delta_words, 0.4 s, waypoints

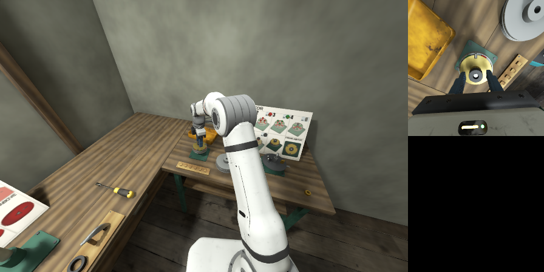R -28 561 626, 0 100 -1, 32 -1 -95, 48. Base. Camera 662, 0 63 77, 100 0 0

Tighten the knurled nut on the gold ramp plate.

R up 1 ccw 29 B500500500
